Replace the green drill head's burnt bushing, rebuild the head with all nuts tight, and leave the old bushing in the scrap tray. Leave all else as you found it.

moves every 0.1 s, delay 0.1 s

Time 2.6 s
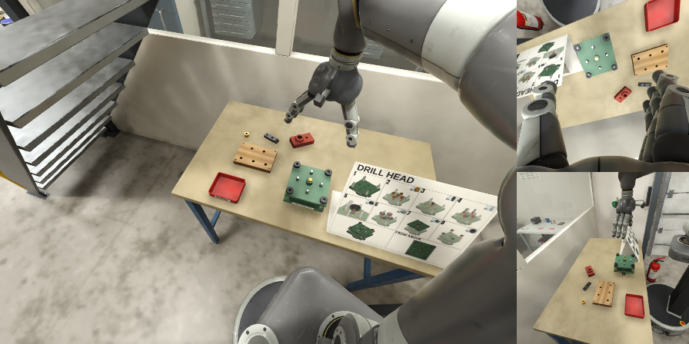C556 R536602364500600500419500559152t500408676i530590678m500590678r470590678e551524266 E536556

E418498
E388498
E365498
E352498
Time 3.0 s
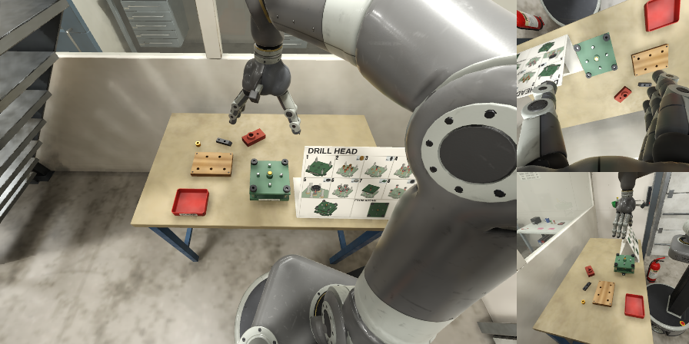C555 R483602368500600500402500522152t500408676i530590678m500590678r470590678e535524285 E513556

E350497
E358497
E375498
E402498
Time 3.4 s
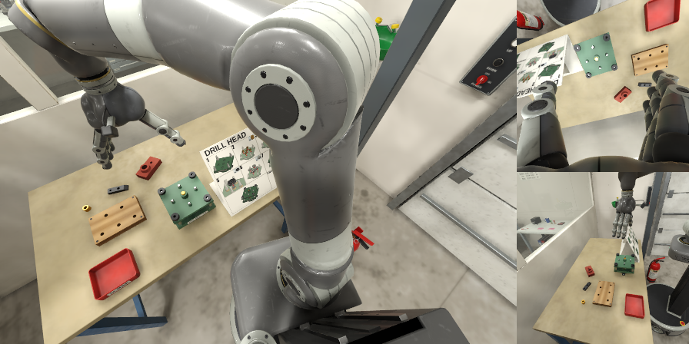C555 R408602333500600500408500460152t500408676i530590678m500590678r470590678e500525297 E477555

E436499
hold
hold
hold
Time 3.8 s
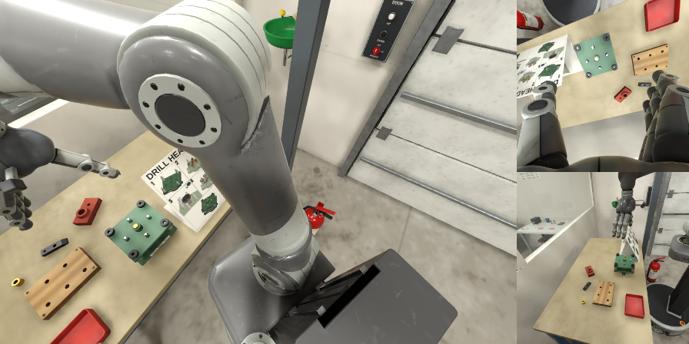C554 R389602311500600500419500441152t500408676i530590678m500590678r470590678e486525295 E464555

hold
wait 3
R501500501
B500500501
hold
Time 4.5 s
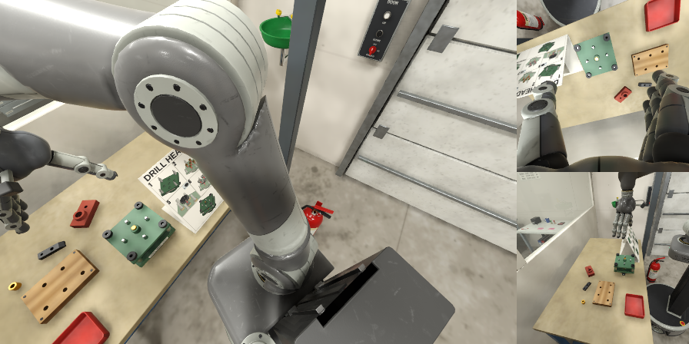C554 R389602311500600500419500441152t500408676i530590678m500590678r470590678e486525295 E464555

R500499501 B500500503
R501499502 B500500504
R501500502500501500500 B500500504
R501500503 B500500505
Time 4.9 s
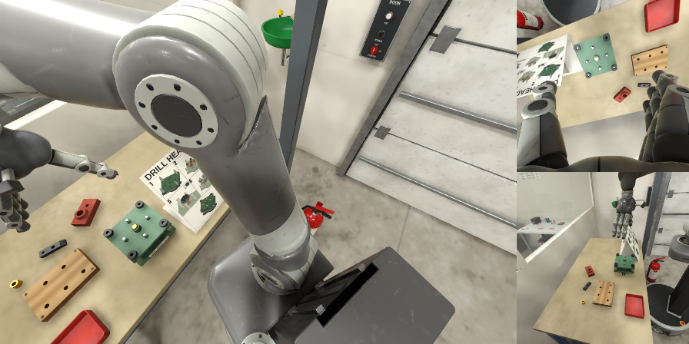C554 R389602312500600500419500441152t500408676i530590678m500590678r470590678e486525295 E464555

R501500504500501500500 B500500506
R501500504 B500500507
R502500505500501500500 B500500507
R503500506 B500500508
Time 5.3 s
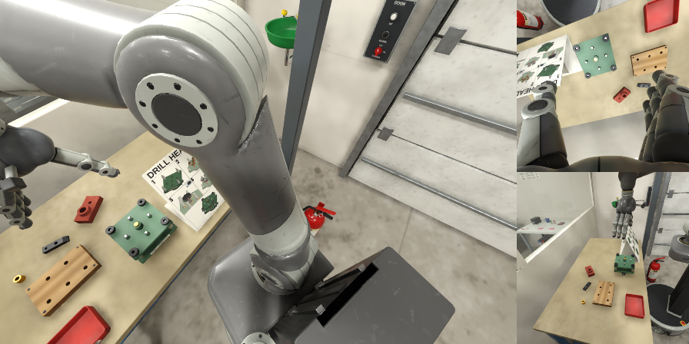C554 R390602314500600500418500442152t500408676i530590678m500590678r470590678e487525296 E464555

R503500507500502500500 B500500509
R502500507 B500500510
R502500508500502500500 B500500510
R503499509500502500500 B500500511
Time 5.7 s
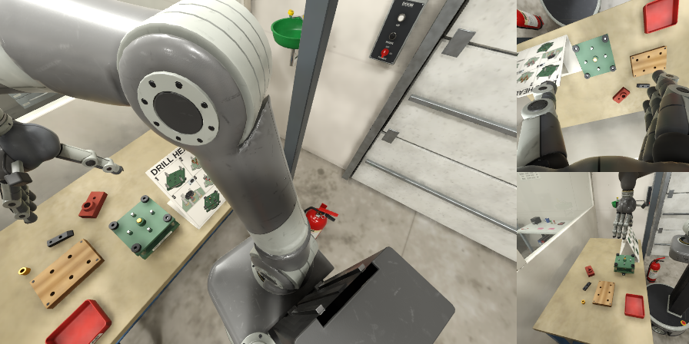C554 R391602317500600500417500444152t500408676i530590678m500590678r470590678e487524296 E464555

R504499510500502500500 B500500511
R504500510500502500500 B500500512
R504500510500502500500 B500500513
R505500510500502500500 B500500514
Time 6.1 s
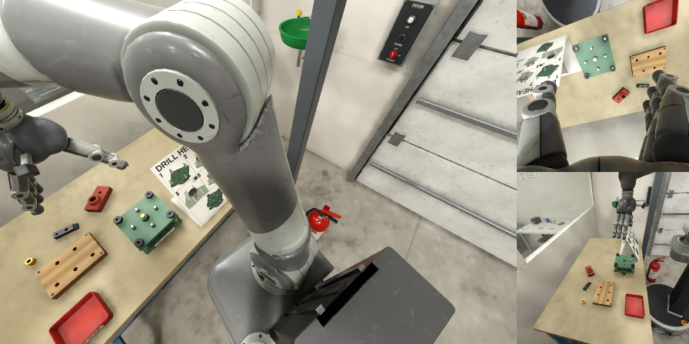C554 R393602322500600500415500447152t500408676i530590678m500590678r470590678e488524297 E464555

R505500511500503500500 B500500514
R505500512500503500500 B500500515
R505500513500503500500 B500500516
R506500513500503500500 B500500517
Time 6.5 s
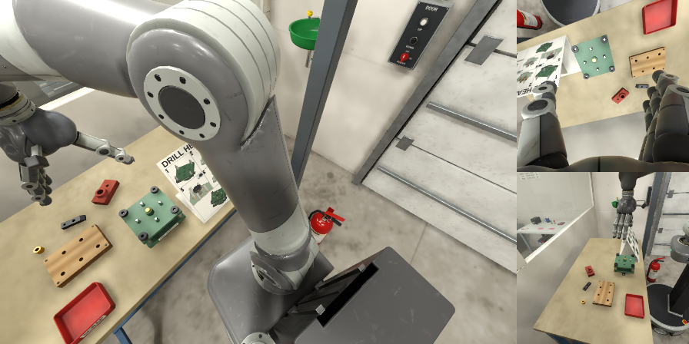C554 R395602326500600500413500451152t500408676i530590678m500590678r470590678e489524297 E464555

R507499514500503500500 B500500517
R507499515500503500500 B500500517
R507500515501503500500 B500500518
R508500515501504500500 B500500518
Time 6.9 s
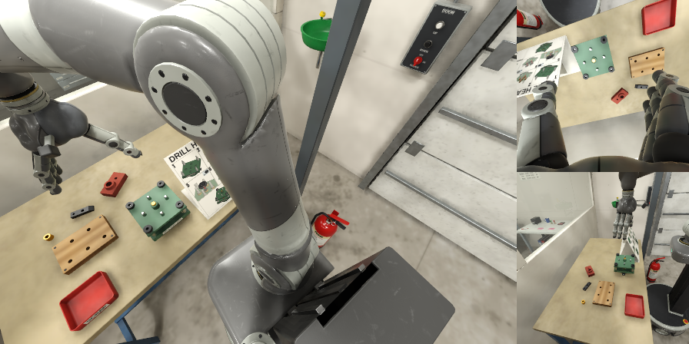C554 R398602334500600500410500456152t500408676i530590678m500590678r470590678e490524298 E464555

R509500515500504500500 B500500519
R509500516500504500500 B500500520
R508500516500504500500 B500500520
R509500516500504499500 B500500520
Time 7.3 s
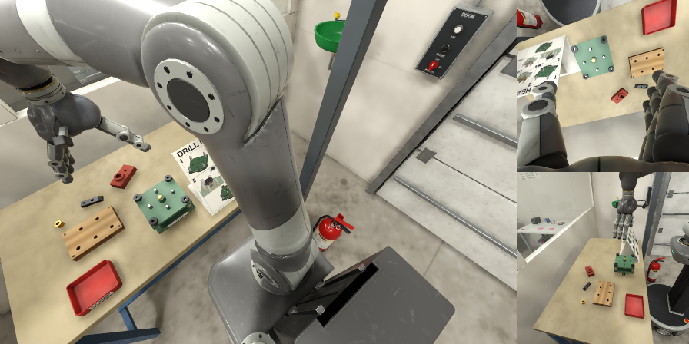C554 R402602341500600500408500461152t500408676i530590678m500590678r470590678e491524299 E464555

R510500517500504499500 B500500521
R511500517500504500500 B500500522
R511500517500504500500 B500500522
R512500517500504500500 B500500522
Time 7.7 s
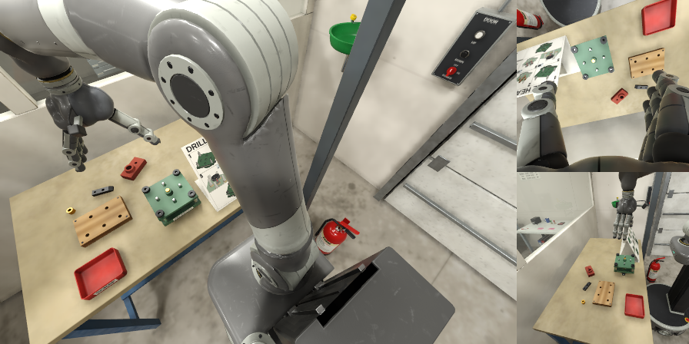C554 R406602347500600500406500467152t500408676i530590678m500590678r470590678e492524300 E464555

R512500517500504500500 B500500522
R513500517500504500500 B500500523
R513500517500505500500 B500500524
R513500517500505500500 B500500524
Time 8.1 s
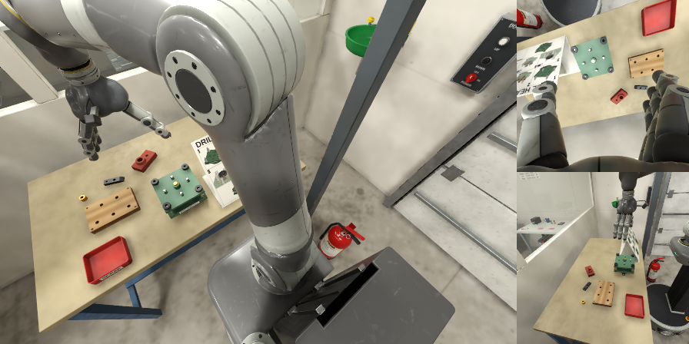C554 R411602355500600499404500473152t500408676i530590678m500590678r470590678e493524300 E464555

R514500518501505500500 B500500524
R515500518501505500500 B500500524
R516499517500505500500 B500500524
R516499518500505500500 B500500524
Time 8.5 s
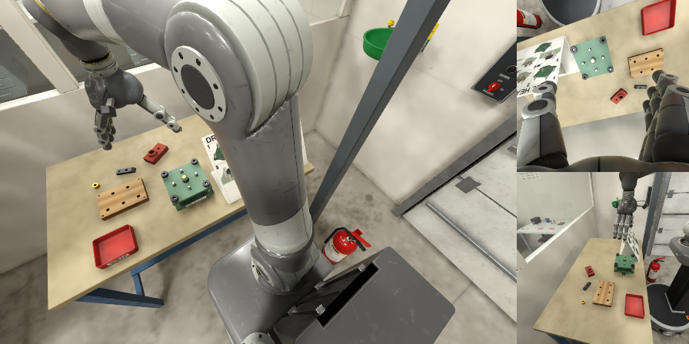C554 R419602364499600500402499482152t500408676i530590678m500590678r470590678e495524301 E464555

R516500518500504499500 B500500524
R516500517500504499500 B500500525
R517500516500505500500 B500500525
R517500516500505500500 B500500525
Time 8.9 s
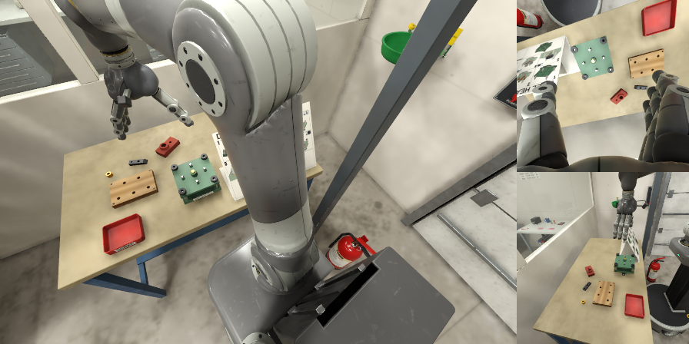C554 R426602371500600500401500488152t500408676i530590678m500590678r470590678e496524303 E464555

R518500516500505500500 B500500525
R518500516500505500500 B500500525
R519500516500505500500 B500500525
R519500515500505500500 B500500525
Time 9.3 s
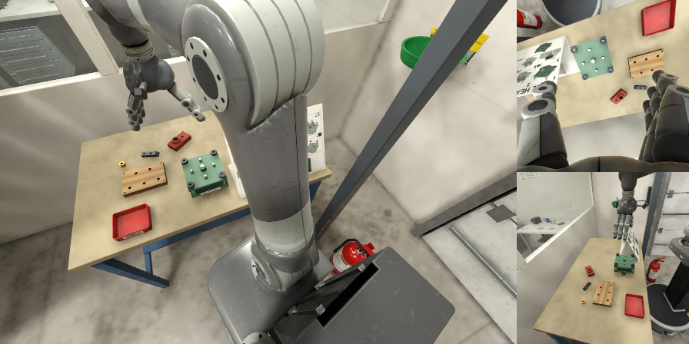C554 R433602378500600500400500495152t500408676i530590678m500590678r470590678e497524303 E464555

R519500515500505500500 B500500525
R519500515501505500500 B500500525
R519500514501505499500 B500500525
R520500513500505499500 B500500525
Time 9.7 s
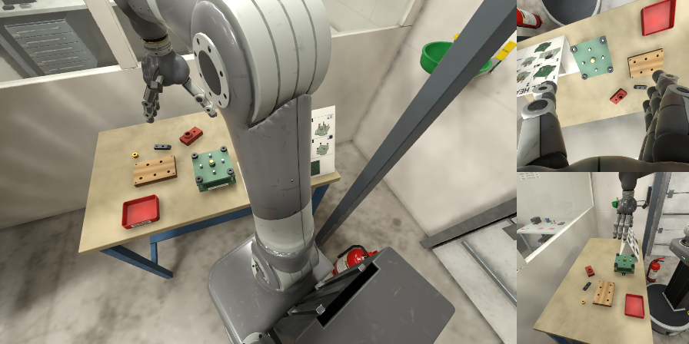C554 R443602385500600500400500504152t500408676i530590678m500590678r470590678e499523304 E464555

R520500513500505500500 B500500524
R520500513500505500500 B500500524
R521499513500505500500 B500500524
R520500512500505500500 B500500524
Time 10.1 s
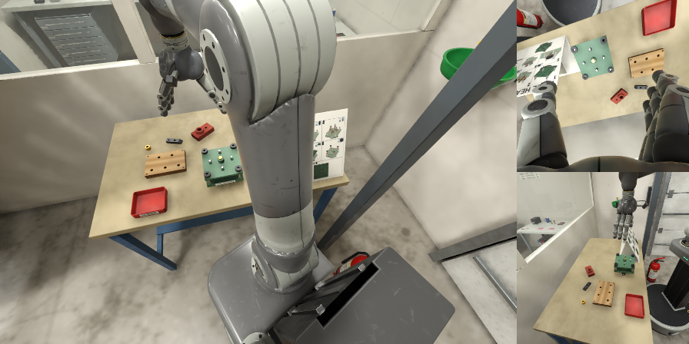C554 R451602390500600500401500511152t500408676i530590678m500590678r470590678e500524305 E464555

R520500511500505500500 B500500524
R521500511500505500500 B500500524
R521500510500505500500 B500500523
R520500510500505499500 B500500522
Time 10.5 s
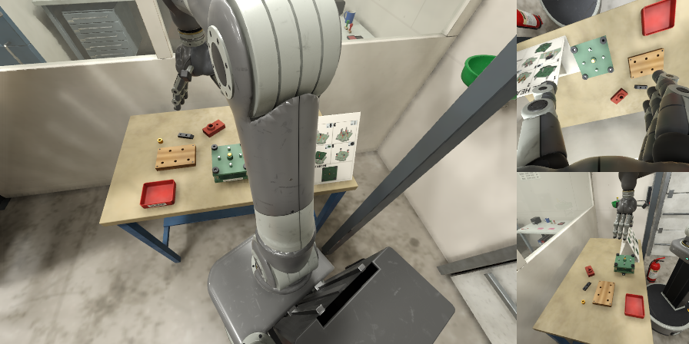C554 R460602395499600500402499518152t500408676i530590678m500590678r470590678e501524306 E464555

R520500510500505499500 B500500523
R520500509500504500500 B500500523
R520500508500504500500 B500500522
R521500508500505500500 B500500521
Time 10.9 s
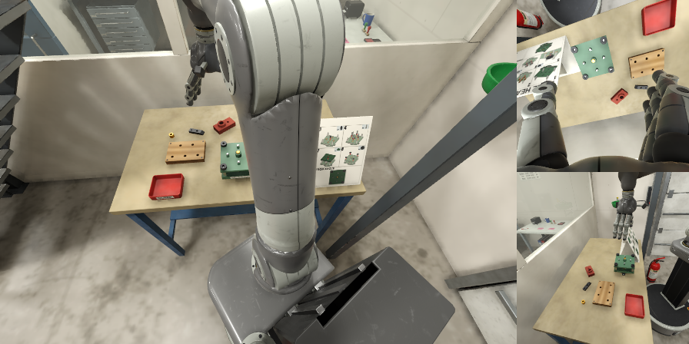C554 R468602399500600500403500525152t500408676i530590678m500590678r470590678e503524307 E464555

R521500508500505500500 B500500521
R519500507500504500500 B500500520
R518500506500504500500 B500500520
R519500506500504499500 B500500519
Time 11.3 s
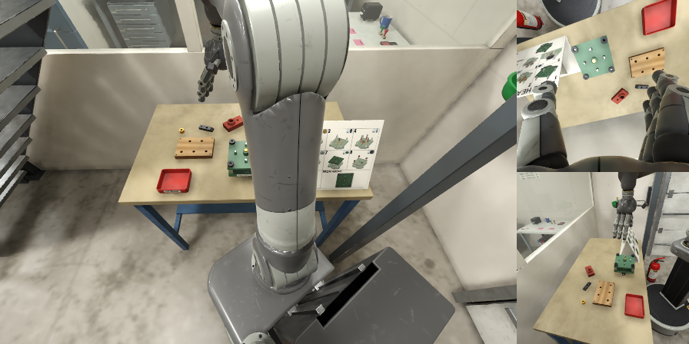C554 R478602403500600500405500533152t500408676i530590678m500590678r470590678e504524308 E464555

R519500506500504499500 B500500519
R518500506500504500500 B500500519
R517499505500504500500 B500500518
R517499504500504500500 B500500517
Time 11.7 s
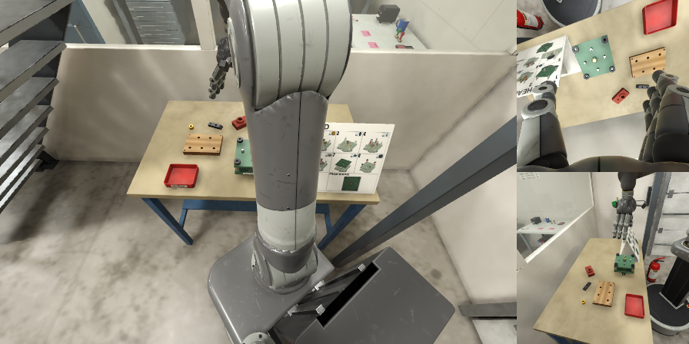C554 R486602405500600500408500538152t500408676i530590678m500590678r470590678e505524309 E464555

R517500504501503500500 B500500517
R516501504501503500500 B500500516
R516500503500504500500 B500500515
R516500503500503500500 B500500515
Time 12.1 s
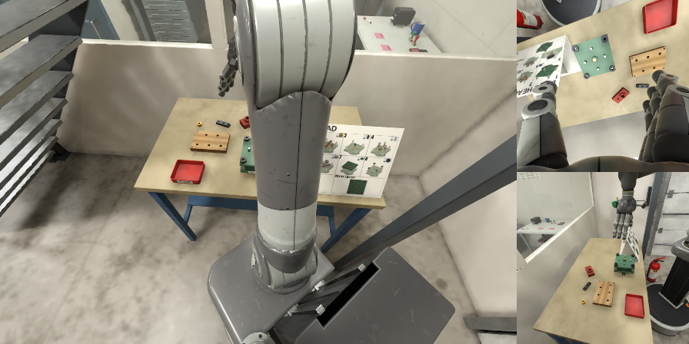C554 R493602406500600500410500543152t500408676i530590678m500590678r470590678e506524309 E464555

R515500503500503500500 B500500515
R514500502500503500500 B500500514
R513500502500503499500 B500500513
R513500502500503499500 B500500512
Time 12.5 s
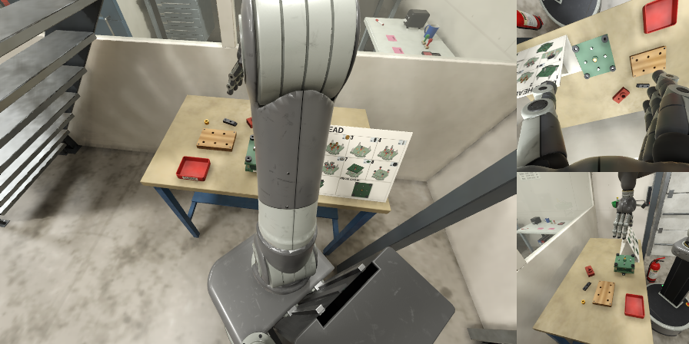C554 R499602408500600500412500547152t500408676i530590678m500590678r470590678e507524309 E464555

R513500502500503500500 B500500511
R513500502 B500500511
R511500502500502500500 B500500510
R509500501500502500500 B500500509
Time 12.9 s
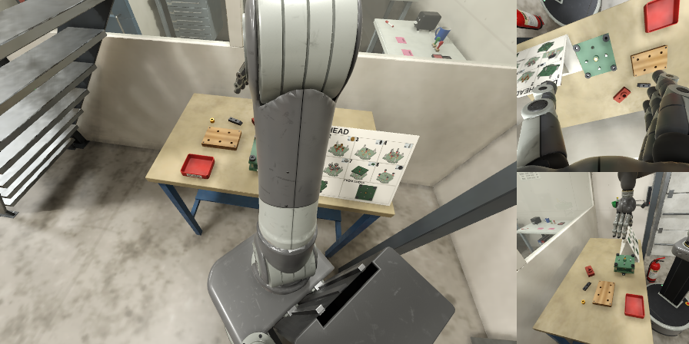C554 R504602408500600500413500550152t500408676i530590678m500590678r470590678e508524310 E464555

R509500501500502500500 B500500509
R510499501500502500500 B500500508
R509499501500502500500 B500500507
R508500500500502500500 B500500506
